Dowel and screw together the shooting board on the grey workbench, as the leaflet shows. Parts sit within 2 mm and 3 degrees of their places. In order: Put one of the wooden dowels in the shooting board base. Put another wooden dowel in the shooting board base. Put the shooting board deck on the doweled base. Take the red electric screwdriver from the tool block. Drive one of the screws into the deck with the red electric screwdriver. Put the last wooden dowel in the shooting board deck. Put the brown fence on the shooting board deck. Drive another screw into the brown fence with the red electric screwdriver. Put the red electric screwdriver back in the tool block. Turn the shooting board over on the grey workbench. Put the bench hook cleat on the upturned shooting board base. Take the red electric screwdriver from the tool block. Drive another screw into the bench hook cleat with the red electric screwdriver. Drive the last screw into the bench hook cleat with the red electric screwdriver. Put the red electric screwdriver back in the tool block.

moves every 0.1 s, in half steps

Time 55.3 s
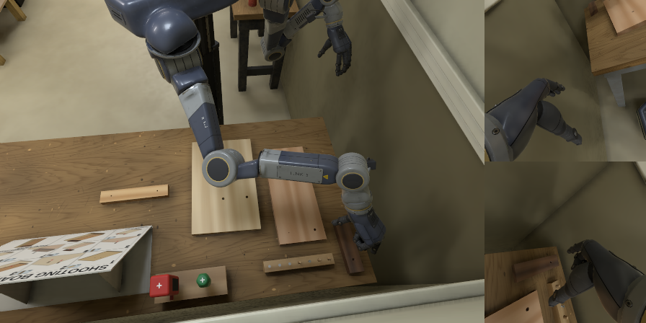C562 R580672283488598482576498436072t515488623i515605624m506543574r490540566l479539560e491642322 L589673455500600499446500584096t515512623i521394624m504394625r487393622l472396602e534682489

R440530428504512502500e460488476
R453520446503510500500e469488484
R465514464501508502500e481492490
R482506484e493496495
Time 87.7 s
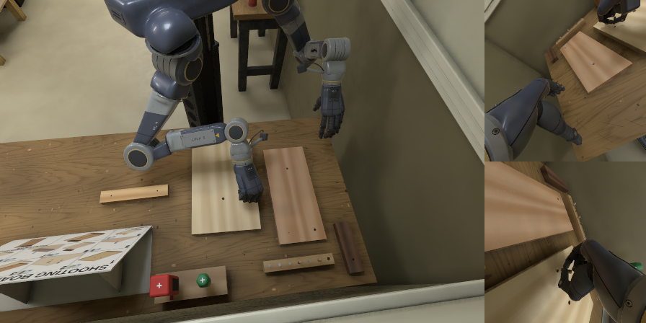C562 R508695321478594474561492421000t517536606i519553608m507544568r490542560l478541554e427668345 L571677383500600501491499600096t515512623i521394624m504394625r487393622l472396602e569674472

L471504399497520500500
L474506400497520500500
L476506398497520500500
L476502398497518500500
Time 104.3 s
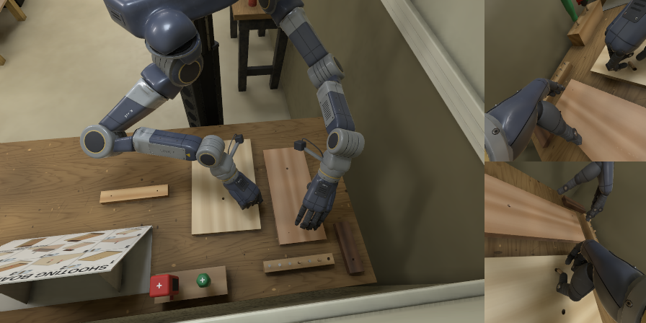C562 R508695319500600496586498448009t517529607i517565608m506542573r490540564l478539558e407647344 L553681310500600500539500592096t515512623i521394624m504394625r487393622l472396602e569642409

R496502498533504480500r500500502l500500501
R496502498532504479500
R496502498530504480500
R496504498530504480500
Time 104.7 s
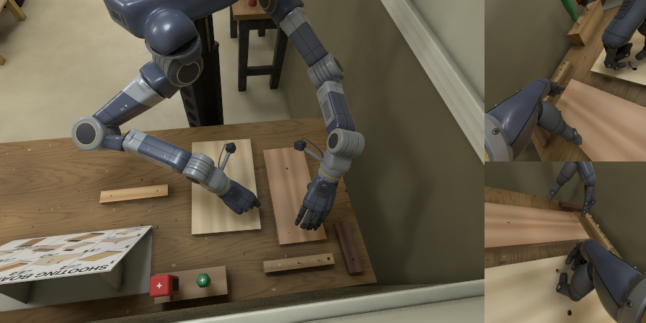C562 R508695319515597521584499445010t517529607i517565608m506543574r490540566l478539559e403644347 L553681310500600500539500592096t515512623i521394624m504394625r487393622l472396602e570642409

R497506500530504480500
R497506500529504481500
R498506501524504485500
R498508501517502489500
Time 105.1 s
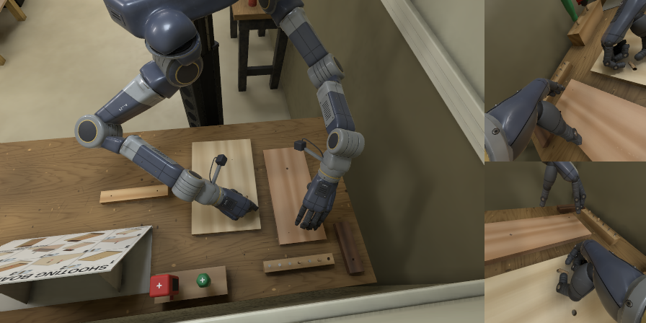C562 R507697319527588538582499443010t517529607i517565608m506543574r490540566l478539559e403647350 L553681310500600500539500592096t515512623i521394624m504394625r487393622l472396602e570642409

R500508503512502493500
hold
hold
R500502503
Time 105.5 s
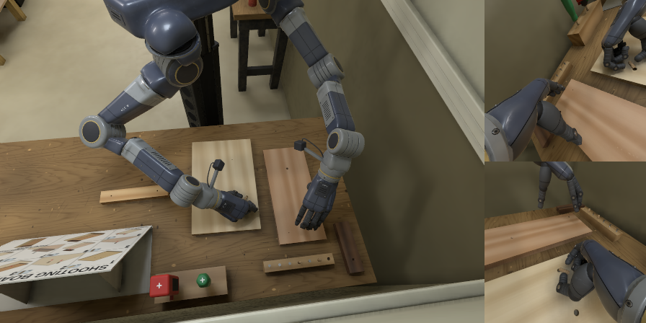C562 R508698319532584544581500442010t517529607i517565608m506543574r490540566l478539559e403649352 L553681310500600500539500592096t515512623i521394624m504394625r487393622l472396602e570642409

R498506501
R498508501
R500506503
R500504503
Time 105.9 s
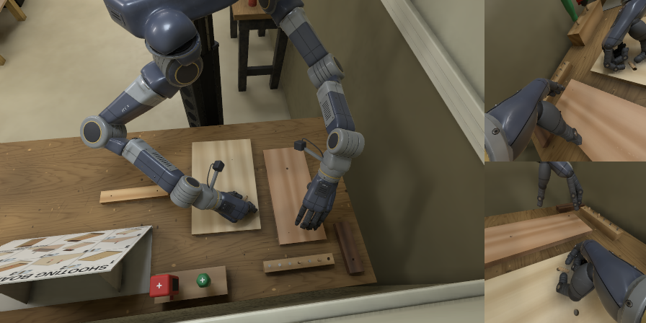C562 R508699319532584544581500442010t517529606i517565608m506543574r490540566l478539559e404650352 L553681310500600500539500592096t515512623i521394624m504394625r487393622l472396602e570642409

hold
hold
Rr500500501
hold
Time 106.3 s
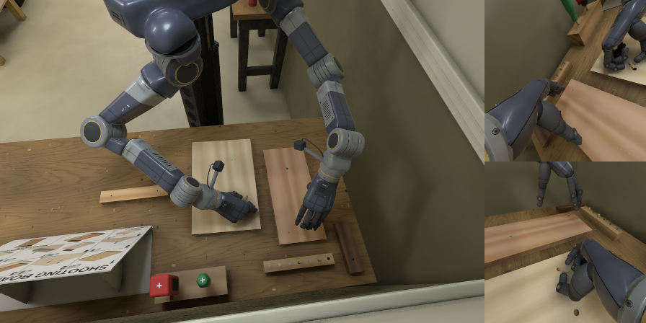C562 R508699319532584544581500442010t518529606i518565608m506544574r490540566l478539559e404650352 L553681310500600500539500592096t515512623i521394624m504394625r487393622l472396602e569642409

hold
Rt500505500i501495500
hold
hold
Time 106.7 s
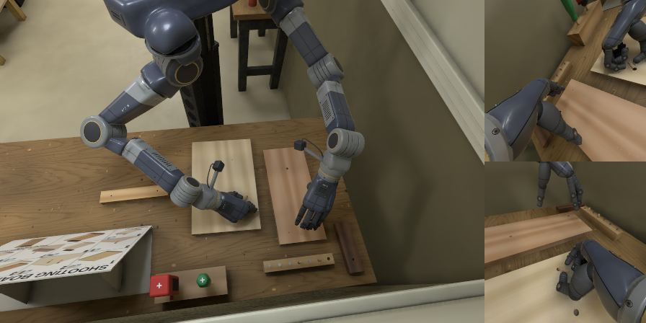C562 R508699319532584544581500442006t518532606i518562608m506544574r490540566l478539559e404650352 L553681310500600500539500592096t515512623i521394624m504394625r487393622l472396602e569642409

Ri500495500
Ri500495500
Rt499502500i500495500
Rt499503500i500495500
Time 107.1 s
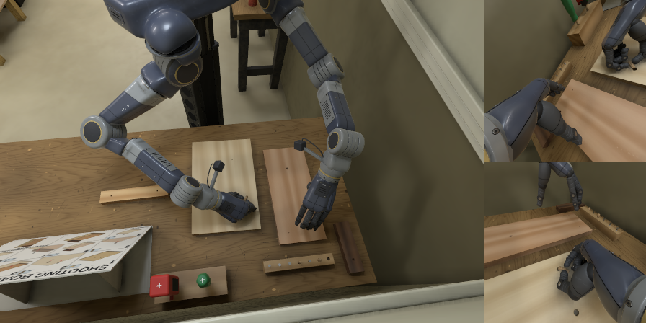C562 R508699319532584544581500442001t518534606i519557608m506544574r490540566l478539559e404650352 L553681310500600500539500592096t515512623i521394624m504394625r487393622l472396602e569642409

Rt499503500i500495500
Rt500503500i501495500
Rt500500499i500499499r500500499
Rt500502498i501498498m500500498r500500497l501500499
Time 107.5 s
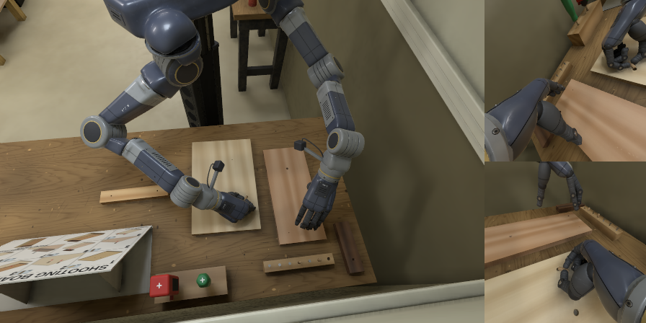C562 R508699319532584544581500442000t518536606i519554608m506544574r490540566l478539559e404650352 L553681310500600500539500592096t515512623i521394624m504394625r487393622l472396602e569642409

R498500504i500498498m500500497l501500497
R498496504t500504498i501496498r500500497
R498492504t500504499m500500497r500500497
R498488504t500502499i500498499m500500497r500500497l500500498
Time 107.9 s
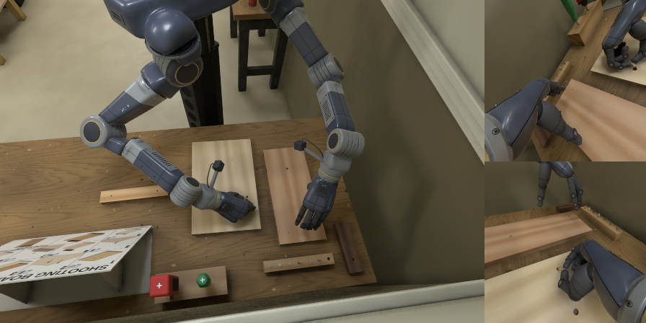C562 R507699319531584544581500442000t518536606i519554608m506544571r490540563l479540556e403650352 L553681310500600500539500592096t515512623i521394624m504394625r487393622l472396602e569642409

R498488504m500500497
Rt500502499m500500497r500501498l500501498
Rl500501499
Rm500500499
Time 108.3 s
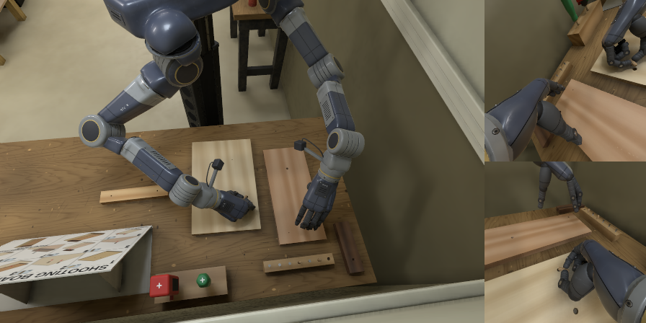C562 R507697319531584544581500442000t518536606i519554608m506544568r490541560l479540554e403649352 L553681310500600500539500592096t515512623i521394624m504394625r487393622l472396602e570642409

hold
R503498503497500503500
R503496503489498506500
R501494504482498510500e494466477
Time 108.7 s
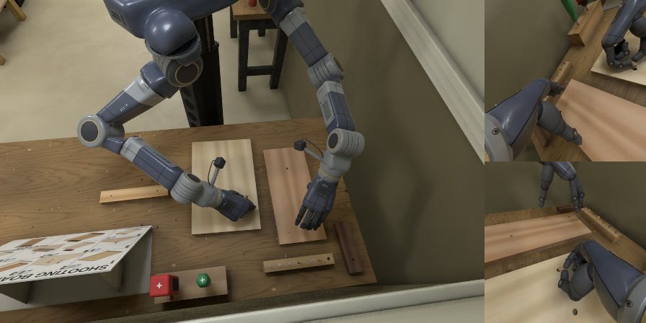C562 R507697319529587540582500442000t518536606i519554608m506544567r490541560l479541554e403648351 L553681310500600500539500592096t515512623i521394624m504394625r487393622l472396602e570642409

R501494504476498515500e491444461
R501492504471498519500e495444460
R504492507470498520500
R504492507468498518500
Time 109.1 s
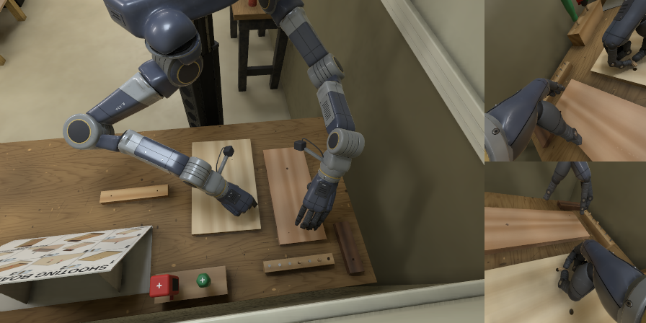C562 R507696319517596523583499444000t518536606i519554608m506544567r490541560l479541554e402638344 L553681310500600500539500592096t515512623i521394624m504394625r487393622l472396602e570642409

R502492506468496518500
R502492506467496520500
R502494506467498520500
R502496506468498521500
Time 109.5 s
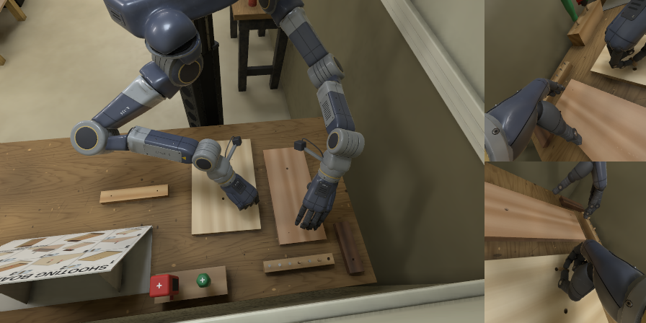C562 R507695319501600496584497446000t518536606i519554608m506544567r490541560l479541554e405642342 L553681310500600500539500592096t515512623i521394624m504394625r487393622l472396602e569642409

R504496505468498521500
R504496505467498520500
R504498507467498520500
R504498507468498521500
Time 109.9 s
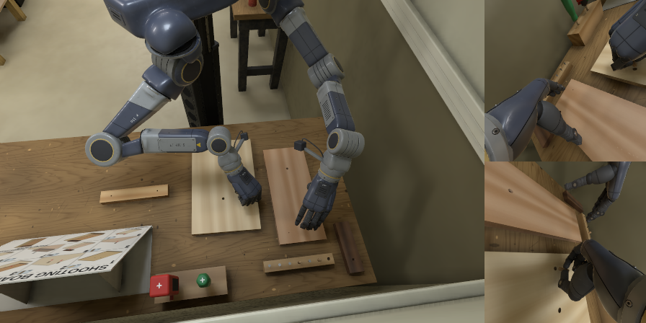C562 R507695319488596475585497448000t518536606i519554608m506544567r490541560l479541554e412648338 L553681310500600500539500592096t515512623i521394624m504394625r487393622l472396602e569642409

R504498507470496520500
R504498507468496518500
R504498507467498520500e548530483
R503500510468498521500
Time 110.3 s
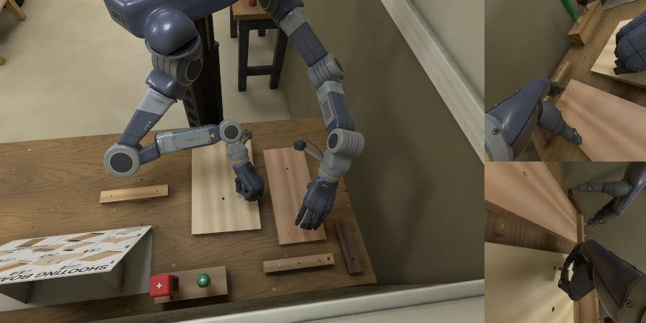C562 R508694319476585453587497450000t518536606i519554608m506544567r490541560l479541554e422653333 L553681310500600500539500592096t515512623i521394624m504394625r487393622l472396602e569642409

R503504510468498521500
R504504507470498520500
R502504506473498517500t501502500
R502504506477498513500
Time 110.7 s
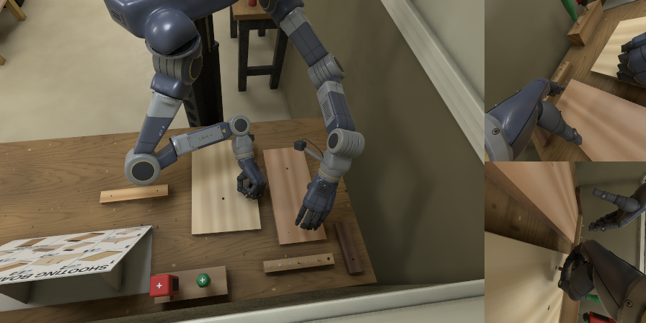C562 R508694320465566433588499453000t518536606i519554608m506544567r490541560l479541554e433657330 L553681310500600500539500592096t515512623i521394624m504394625r487393622l472396602e569642409

R502502506483498511500l500500501
R501500504489500506500m500500501
R500498503
hold
hold
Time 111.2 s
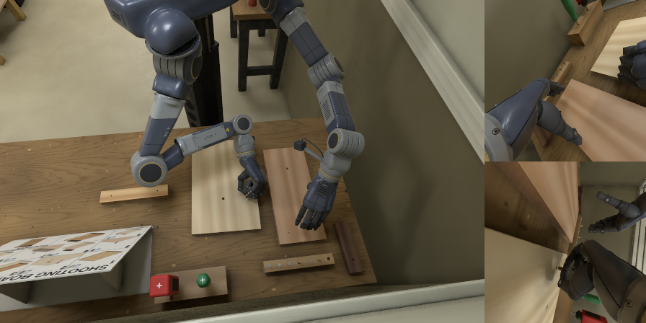C562 R508694320463560429588499453000t518536606i519554608m506544568r490541560l478541555e437658329 L553681310500600500539500592096t515512623i521394624m504394625r487393622l472396602e569642409

hold
R501498504506496501500
R502498506513490500500
R504498507520486496500
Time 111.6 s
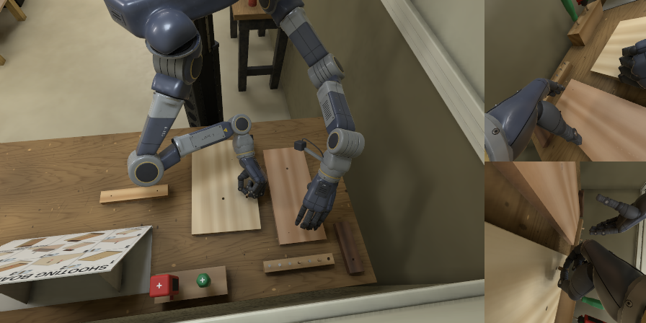C562 R509694320466565432590502457000t518536606i519554608m506544568r490541560l478541555e435657328 L553681310500600500539500592096t515512623i521394624m504394625r487393622l472396602e569642409

R503496510525486495500
R510496518527484495500
R519496526529482494500
R525498534530480493500
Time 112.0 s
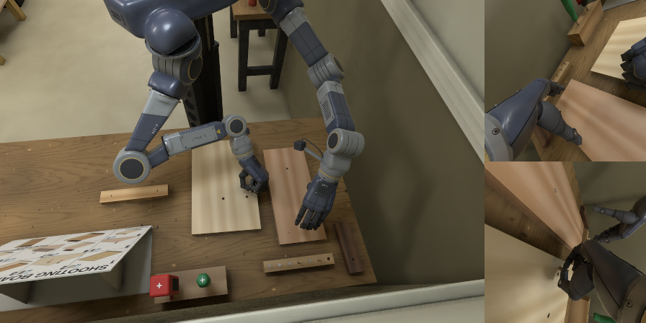C562 R512694324476577442595506468000t518536606i519554608m506544568r490541560l478541555e429652328 L553681310500600500539500592096t515512623i521394624m504394625r487393622l472396602e569642409

R528498540530482493500
R533498546529482494500
R539498551529482494500
R542498554529482494500
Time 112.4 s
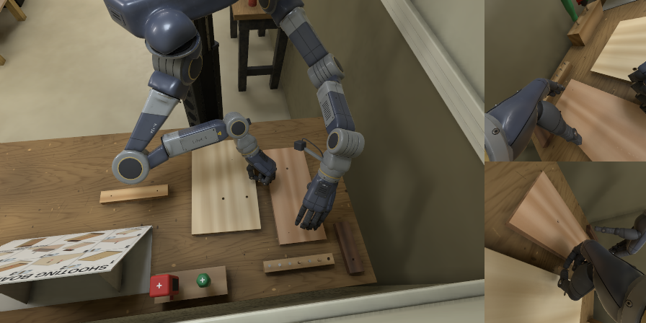C562 R521695336487591460599507485000t518536606i519554608m506544568r490541560l478541555e429651327 L553681310500600500539500592096t515512623i521394624m504394625r487393622l472396602e569642409

R544498557527482495500
R544500557526482494500e534508488
R544500557526484494500e534508490
R544500557523486496500
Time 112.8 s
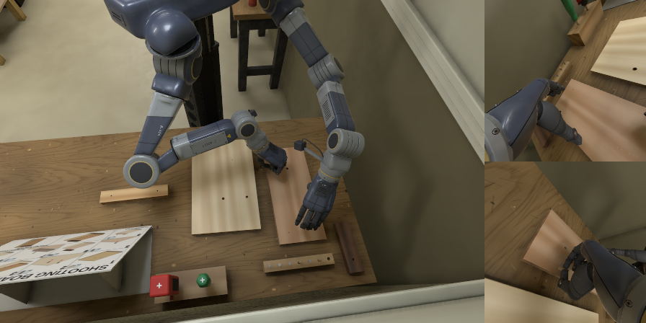C562 R531695348495597478600505499000t518536606i519554608m506544568r490541560l478541555e436653325 L553681310500600500539500592096t515512623i521394624m504394625r487393622l472396602e570642409

R543500558520488496500
R543502558519488495500
R542502556519488495500
R535502549516490497500
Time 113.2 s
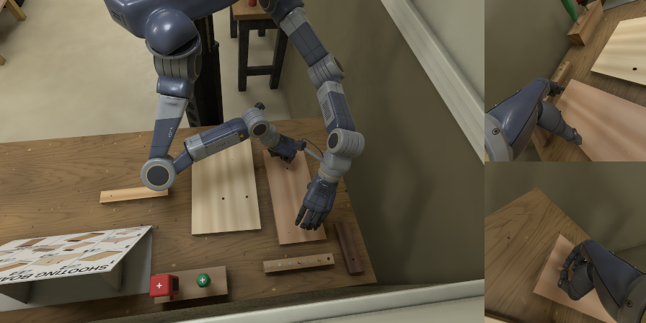C562 R540696361498600492600502509000t518536606i519554608m506544568r490541560l478541555e446658326 L553681310500600500539500592096t515512623i521394624m504394625r487393622l472396602e569642409

R530502540513492497500
R523504531509494498500
R515504521506498498500
R512504518504498499500
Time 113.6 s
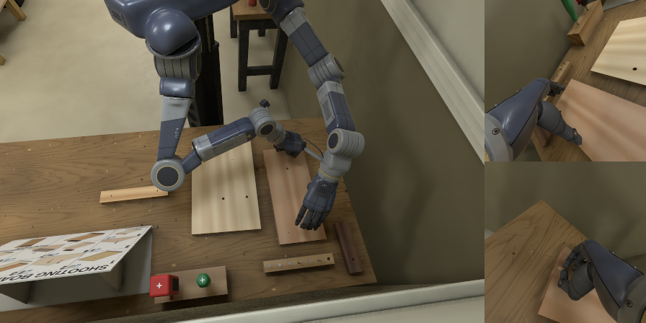C562 R545697367500600499599501512000t518536606i519554608m506544568r490541560l478541555e452660327 L553681310500600500539500592096t515512623i521394624m504394625r487393622l472396602e569642409

R511504517
R507502512502498499500
hold
hold
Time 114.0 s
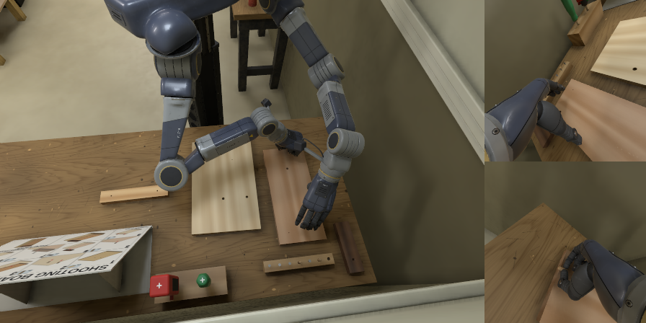C562 R546697369500600500599500514000t518536606i519554608m506544568r490541560l478541555e453661327 L553681310500600500539500592096t515512623i521394624m504394625r487393622l472396602e569642409

hold
R498504504
R499508506
R501508504
hold
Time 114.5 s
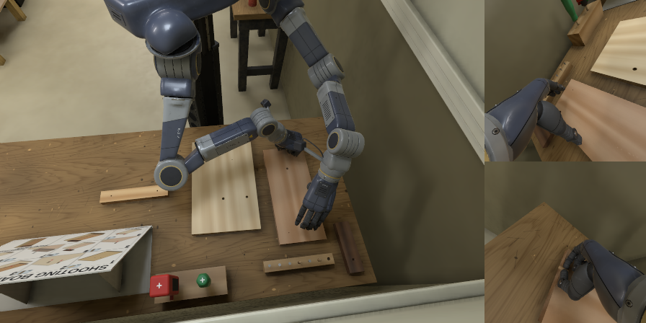C562 R546699369500600500599500514000t518536606i519554607m506544568r490541560l478541555e453662328 L553681310500600500539500592096t515512623i521394624m504394625r487393622l472396602e569642409

R500502503
R500502503
Rt499502499
Rt499503498i500497499m500500499
